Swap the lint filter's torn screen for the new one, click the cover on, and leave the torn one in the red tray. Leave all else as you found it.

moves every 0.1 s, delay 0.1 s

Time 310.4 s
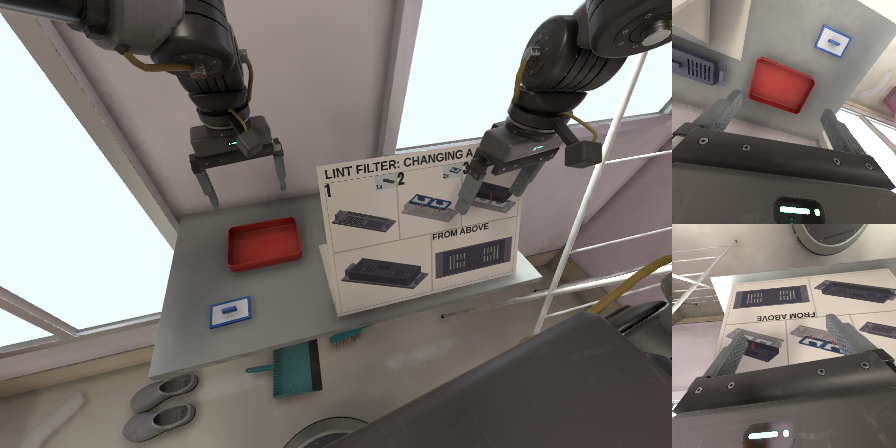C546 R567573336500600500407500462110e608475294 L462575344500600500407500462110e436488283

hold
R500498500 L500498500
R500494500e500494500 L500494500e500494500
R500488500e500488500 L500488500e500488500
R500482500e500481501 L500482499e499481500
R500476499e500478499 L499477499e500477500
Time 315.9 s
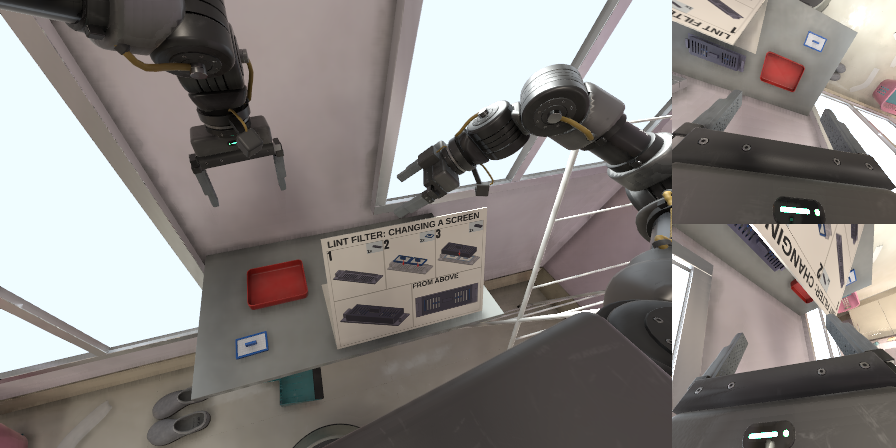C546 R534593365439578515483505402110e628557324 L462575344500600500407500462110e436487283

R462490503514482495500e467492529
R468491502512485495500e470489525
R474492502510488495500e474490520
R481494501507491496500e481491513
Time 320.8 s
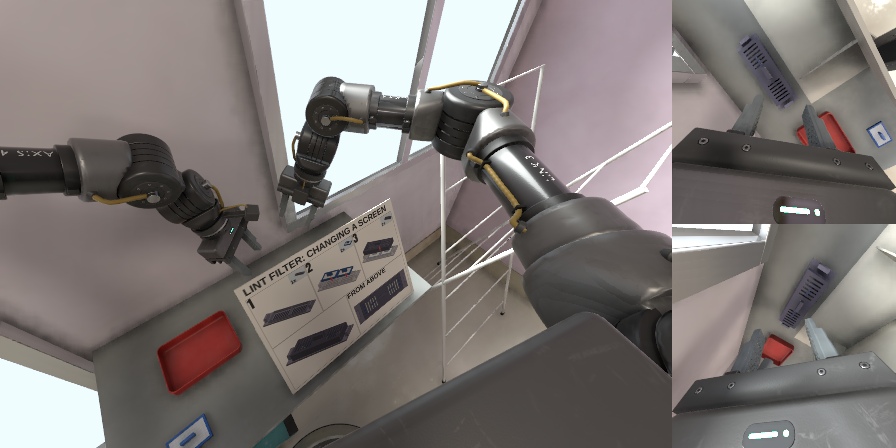C546 R474618368470595496594529485058e553546355 L453624341532595508489512401055e395528293

R489542486510473491500 L491542499499474491500
R492544484510473491500 L490543498499473491500
R493545483510473491500 L490542498498473492500
R495545483509473492500 L491542497498474492500e485541488
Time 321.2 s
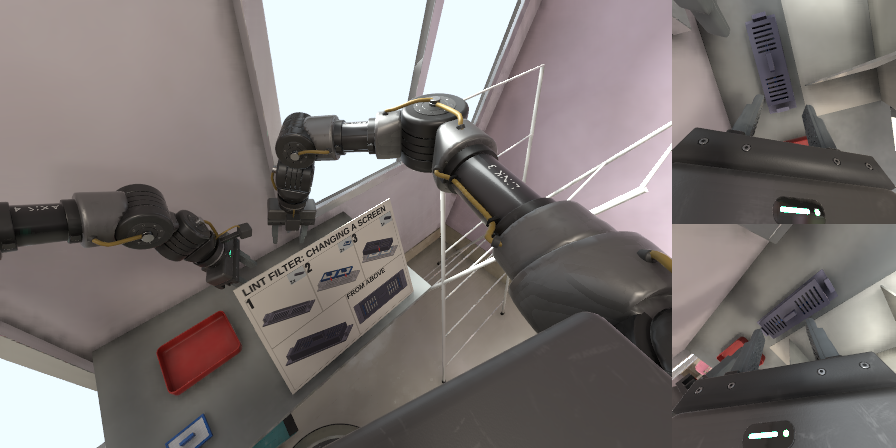C546 R469634363482598499596518524058e539551353 L450641340538591518525509404055e385545289

R495542485509474492500 L492540498498475492500e488539488
R496535488507479494500 L494535498499479493500
R497526491506484495500 L494526499499484495500
R498512495 L497513500500492497500
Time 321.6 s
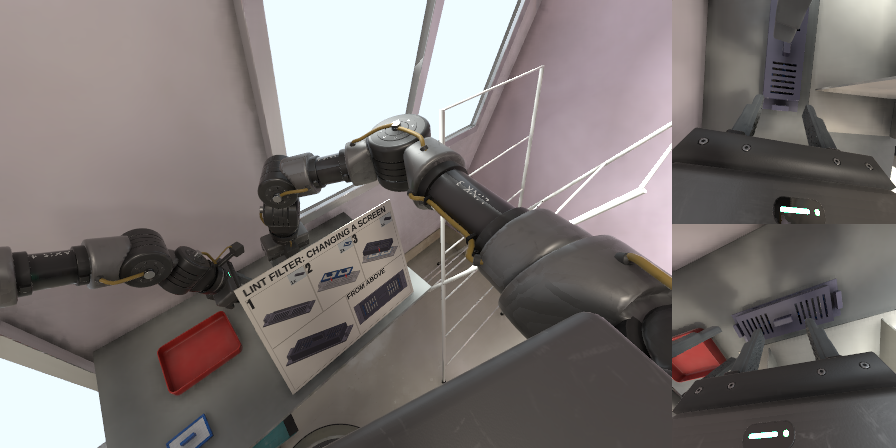C546 R467651357492599506583503556058e528558349 L446657339539588528556501417055e380561285

R500505498501497499500 L499505500
R501500500
hold
hold
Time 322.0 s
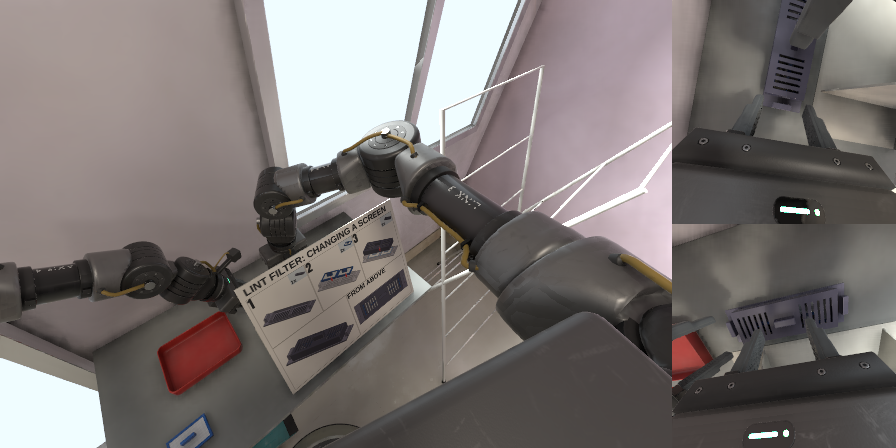C546 R467655356494599508578500562058e526559348 L446660340540586531562500421055e379565284

R500508499 L499508500
R500517498 L499517499
R500523498 L500523498
R500521499 L500521499
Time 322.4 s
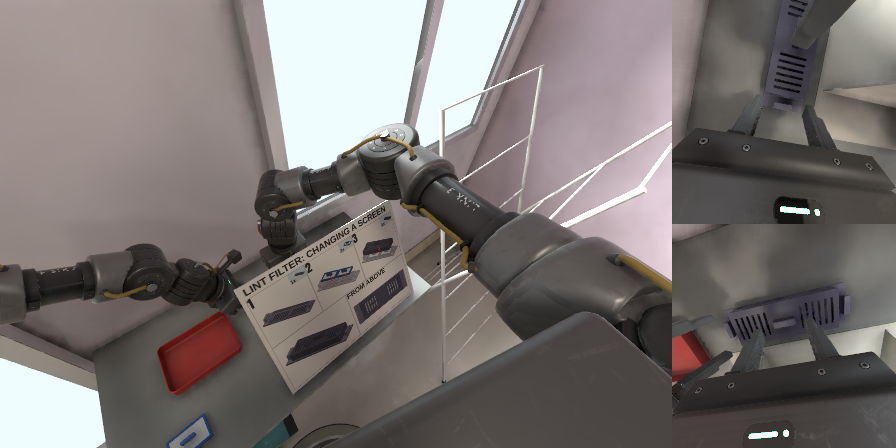C546 R467658356494599508579500562058e525561348 L445663340540587531562500421055e380567284

R501518499 L500517500
R501515499 L500514500
R500508500 L501508500
hold
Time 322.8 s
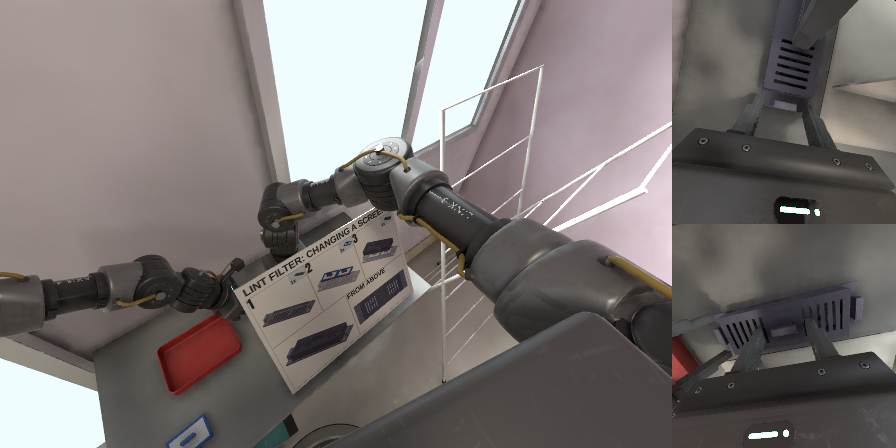C546 R467665355494599508579500562058e524566347 L445670339540587531562500421055e382572283

R500500500
R500500499501500500460 L500500500500500501460
R500500500501500500460 L500500500500500501460
R500500500500500500460 L500500500500500500460
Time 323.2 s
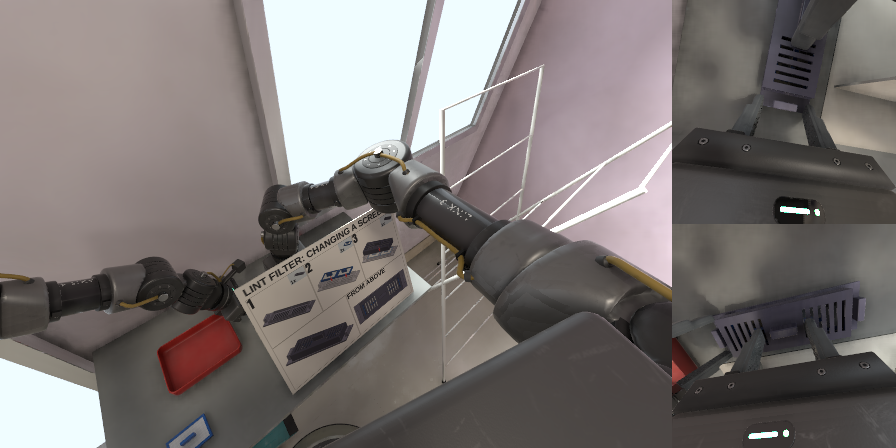C546 R467666356494599508579500562058e524567346 L445672339539587531562500421054e382573283

R501500500500500500460 L500500499500500500460
R500500499500500500462
hold
R500499500
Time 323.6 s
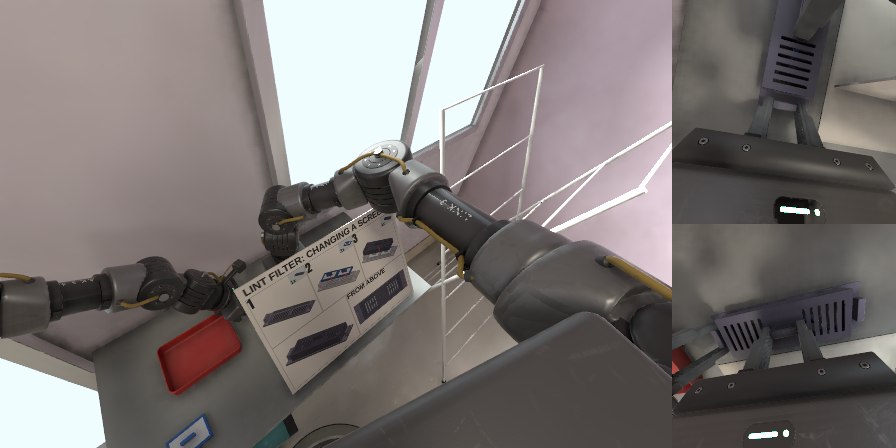C546 R467666356494599509579500562035e524567346 L445672339539587531562500421031e382573284

R500496500
R500492500
R500488500
R499485500
R501483500
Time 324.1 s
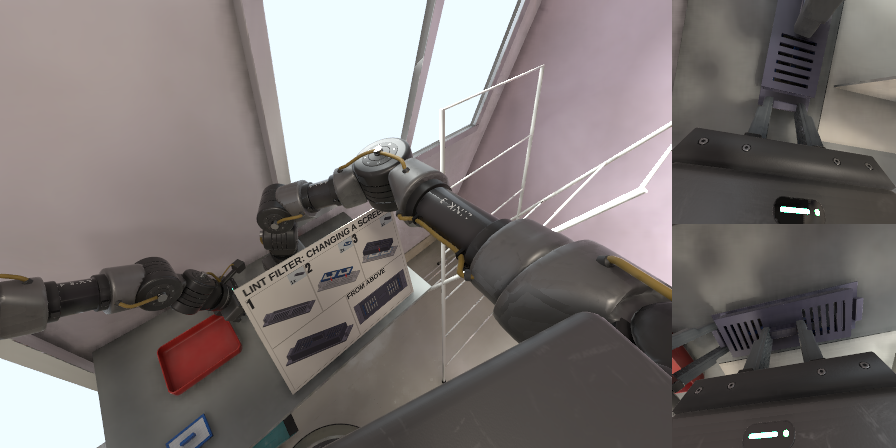C546 R467664355494599509579499562035e524566347 L445672339539587531562500421031e382573283

R501482500
R500487500
R500494500
hold
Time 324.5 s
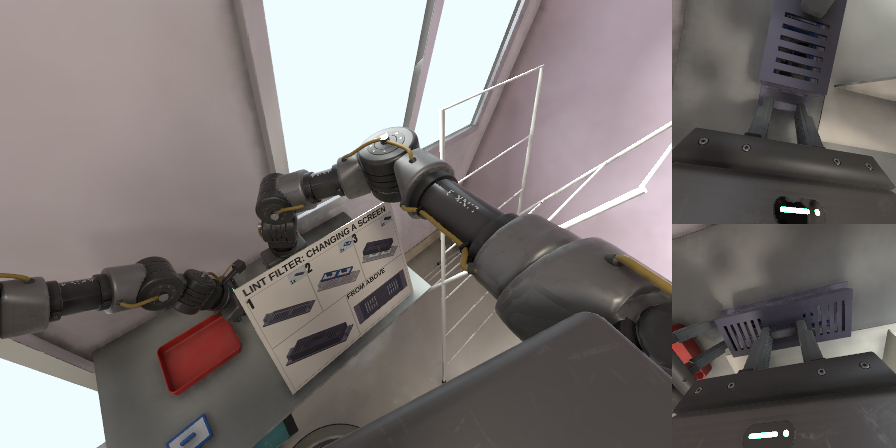C546 R467658356494599509579500562035e526562348 L445672339539587531562500421031e382573283

hold
R509499508 L500500500500500500524
R520499516
R533499526
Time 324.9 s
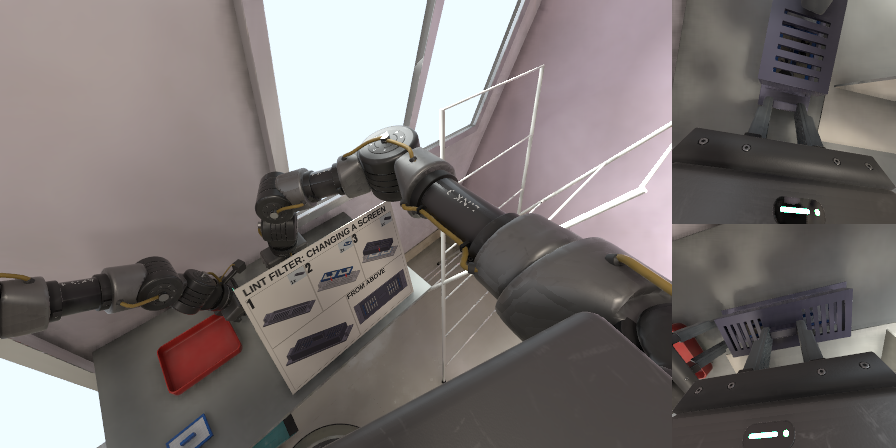C546 R468657356494599509578499562035e526561348 L446672339539587531562500421031e382573284

R540499530
R543499533
R540500531 L500498500
R531500525 L500491500
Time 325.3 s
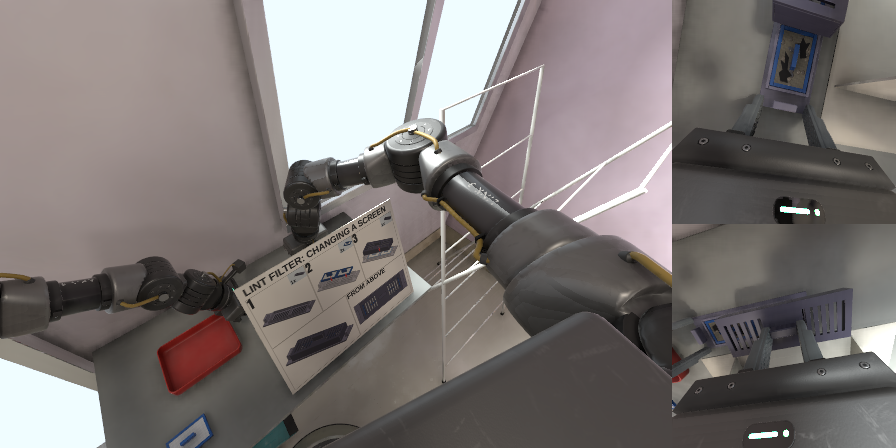C546 R482657367494599509579500562035e539560352 L445672339539587531562500421055e382573283

R522499517500500500500 L501483501500500500473
R511499508 L509478507498500502500
L518476514497500504500
L527478521497500504500
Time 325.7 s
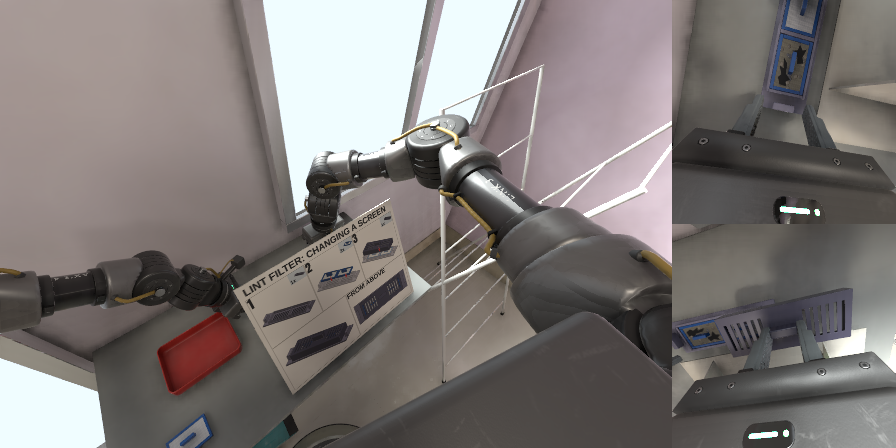C546 R491657375494599508578500562035e548559354 L446667340538587530562500421048e382569285

R501500501 L529483522497500503500
L525489518497500502500
L516492512498500502500
L507497505
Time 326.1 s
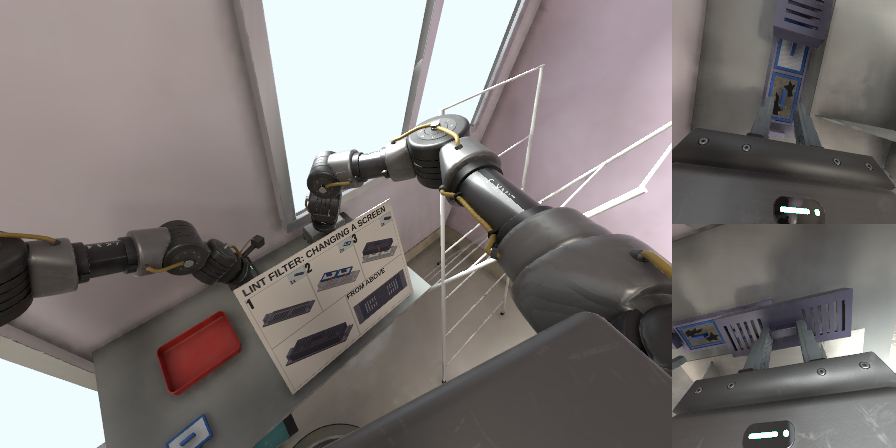C546 R491657375493599508578500562035e547559353 L456659348535590527562500421028e393564293

hold
hold
hold
hold
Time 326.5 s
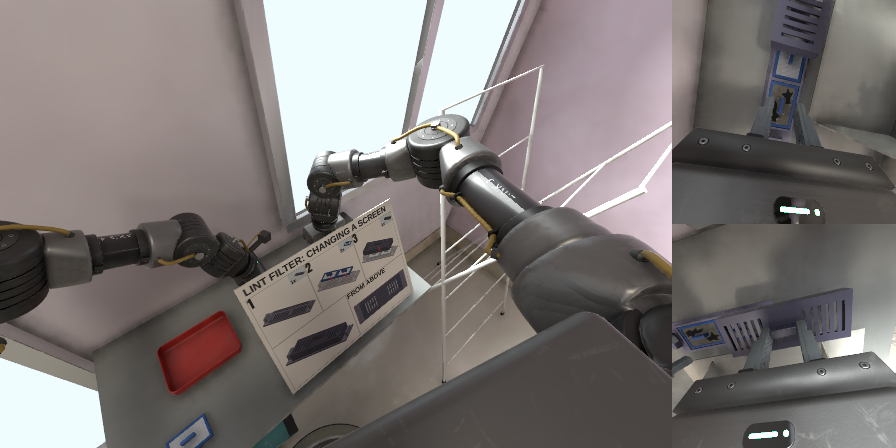C546 R491657375494599508579500562035e547559354 L459659349534591526562500421028e396563295

L500507499
L499515499
L499522499e507512501
L499522500501501501500e507512501
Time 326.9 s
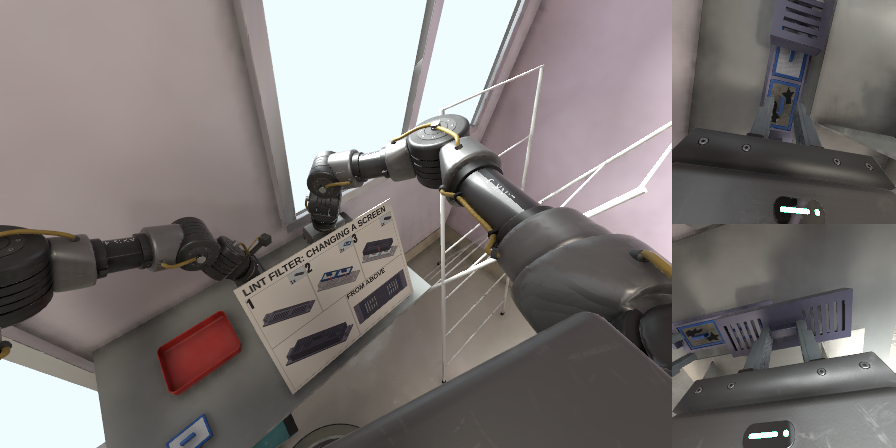C546 R491657375493599508579500562035e547559354 L458662349534591526562499421028e397565295

L500519500
L501515499
hold
L500502499
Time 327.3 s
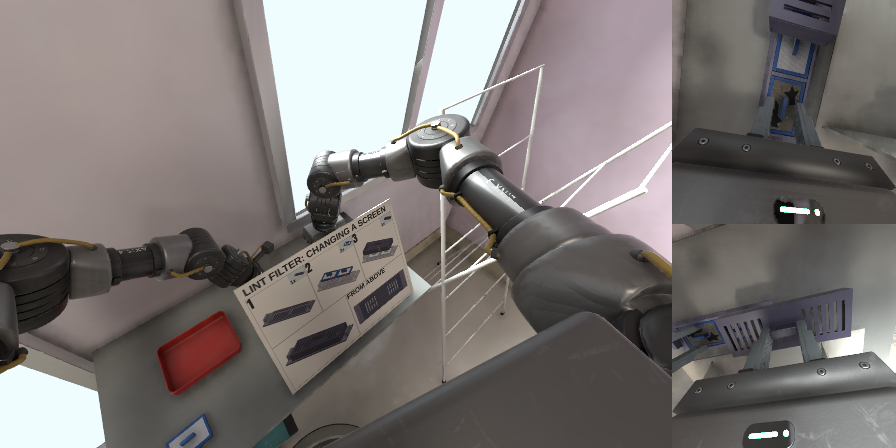C546 R491657375493599508579500562035e547559354 L458669349533591526561501421028e399570295

hold
L500500500500500500472
L500500500
hold
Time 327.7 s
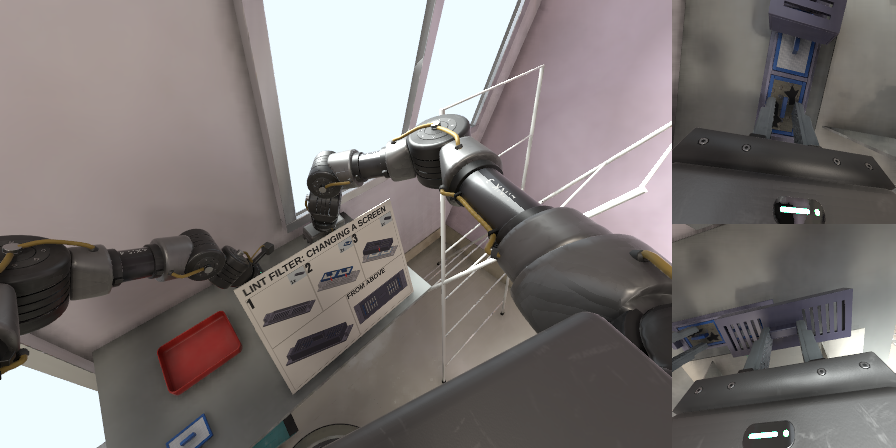C546 R491657375494599508579500562035e547559354 L458669349533591526561501421017e399570295

hold
hold
hold
L500494500
L500485500
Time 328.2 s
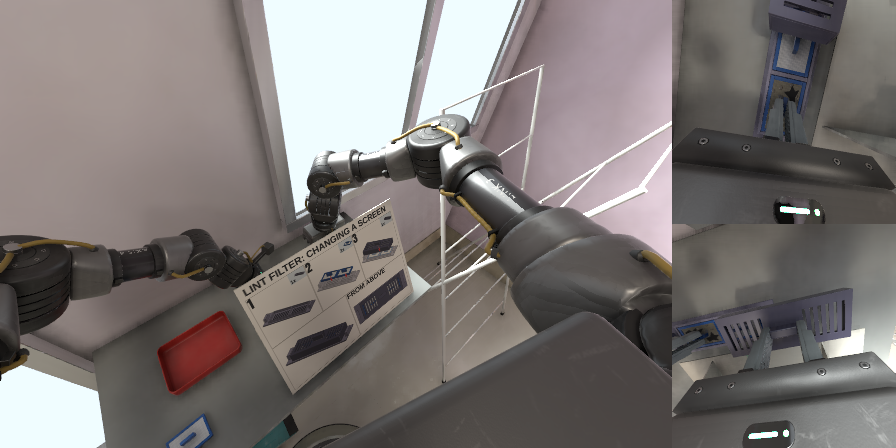C546 R491657375494599508579500562035e547559354 L458669349533591526561501421005e399570295

L494476495
L483473484
L471479472
L463489463
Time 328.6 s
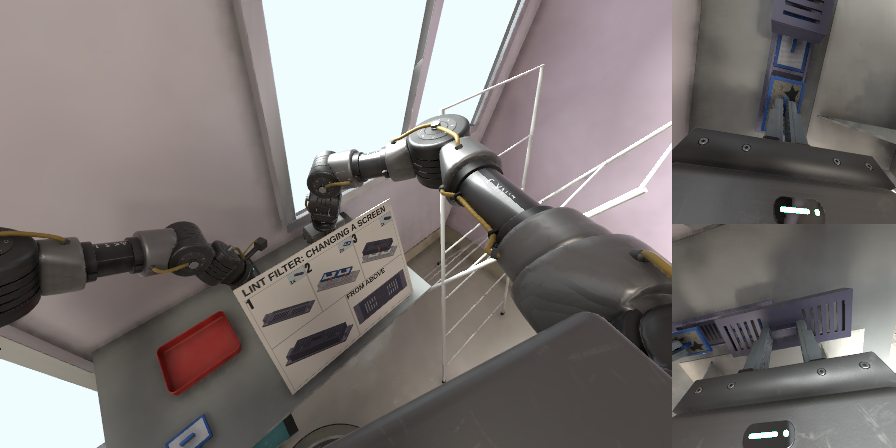C546 R491657375493599508579500562035e547559353 L454661345533591526561501421005e394564293

L459498459
L459501459
L460501460e460495465
L460502460e463494464
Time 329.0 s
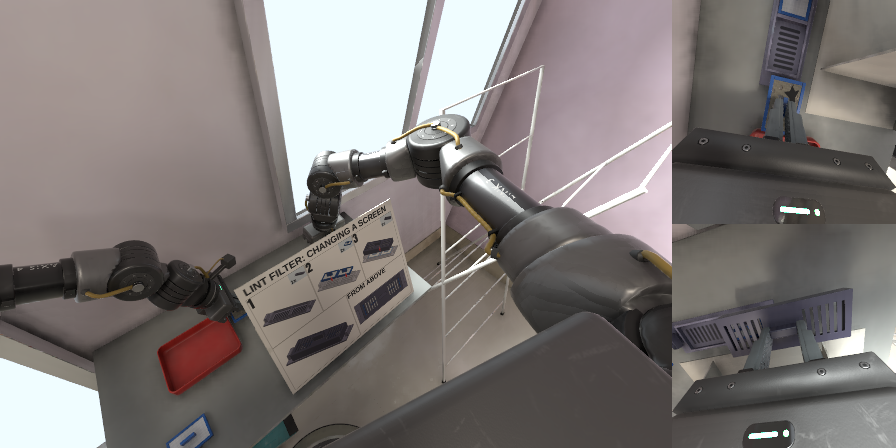C546 R491657375494599508579500562035e548559354 L439659330533591527561501421005e377561282

L460502461
L460502462
L466501467
L475501476e479504468
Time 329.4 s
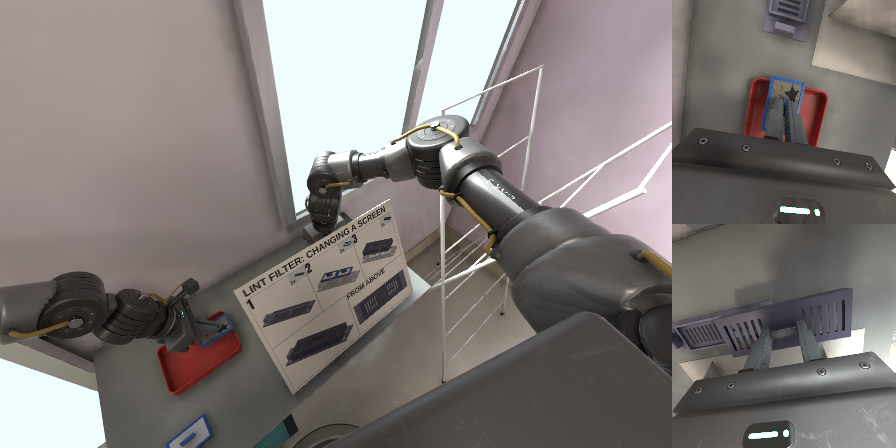C546 R491657375494599508579500562035e547559354 L423660315533591526561501421005e363560268

L486501486e487507478
L494501494
hold
hold
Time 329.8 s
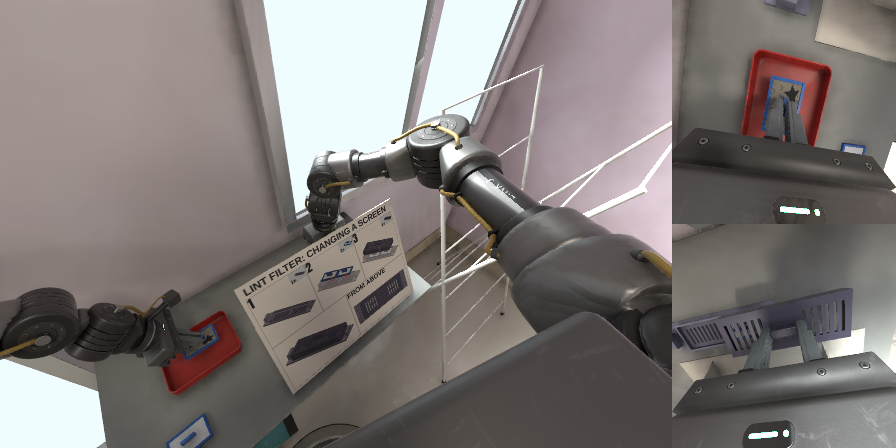C546 R491657375494599508579500562035e547559354 L418660310533591526561501421005e357561258

hold
L500506500
L500513500
L500519499500500499500
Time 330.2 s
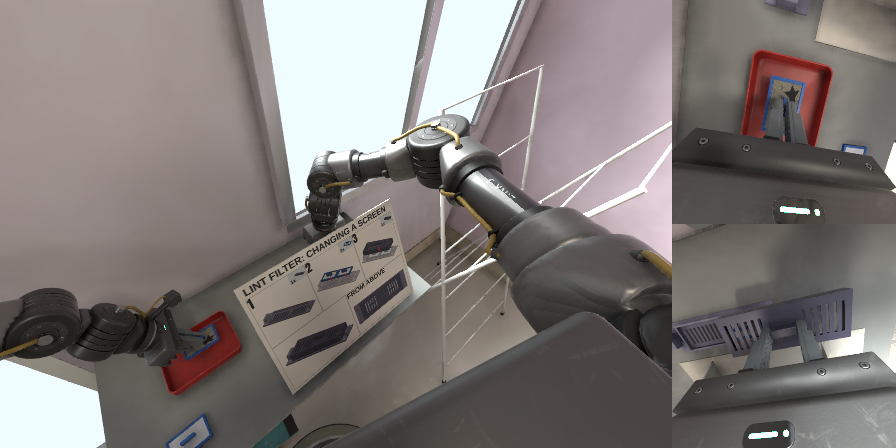C546 R491657375494599508579500562035e547559354 L418662311533591526561501421005e357561259

L500520499
L500517499
L500513499500500500523
hold
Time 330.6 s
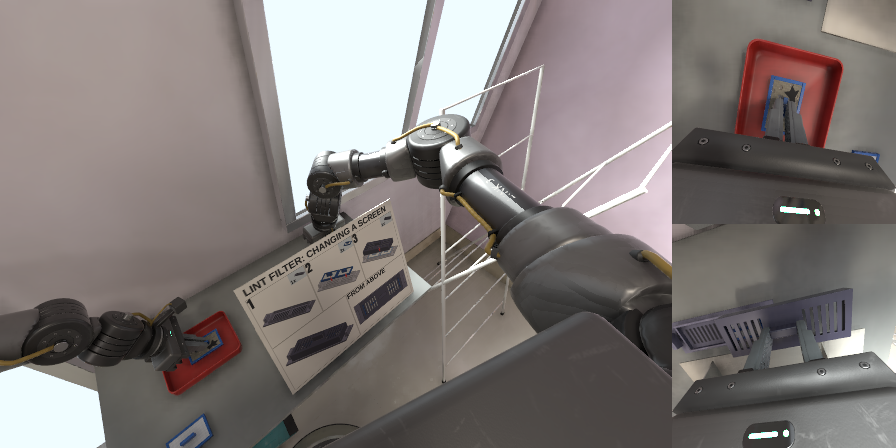C546 R491657375494599508579500562035e547559354 L418669310534590526561500421005e358567259

hold
hold
hold
L500500500
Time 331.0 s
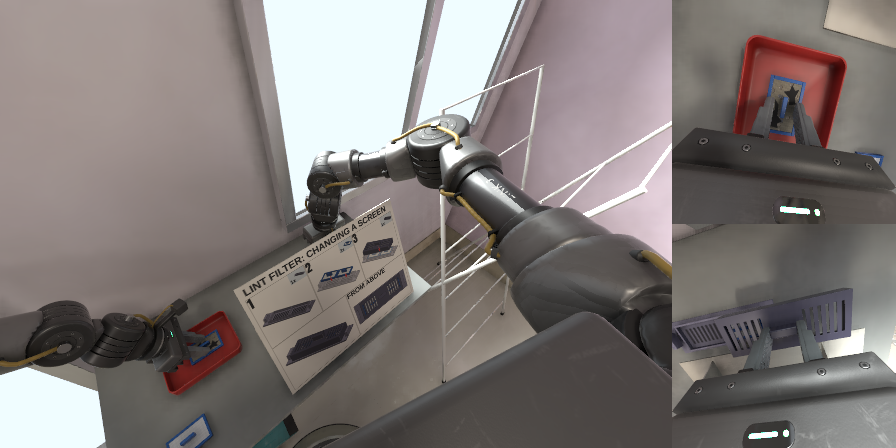C546 R491657375494599508579500562035e547559354 L418670310534590526561500421028e359568259

L500498500
L500489500
L501479498
L503474487500499500500
L505476473
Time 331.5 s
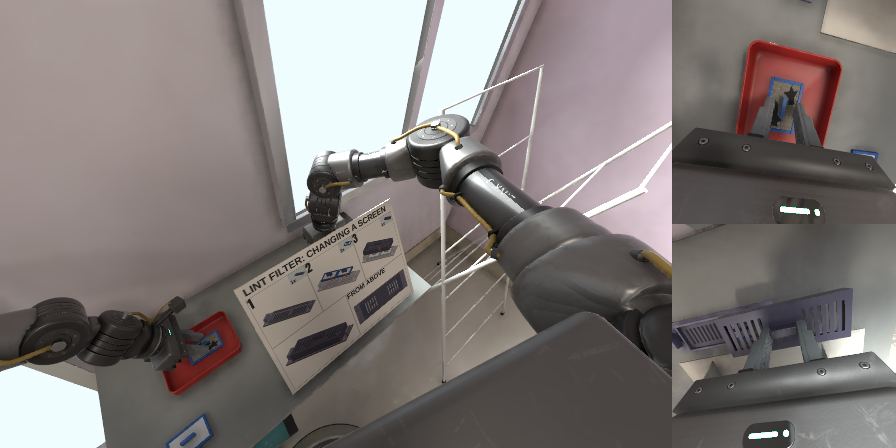C546 R491657375494599508579500562035e547559354 L418666310534590526561500421028e358565258

L507484457500498500500
L508492446e486498470
L509499439e486505465
L509500439499499500500e487514458
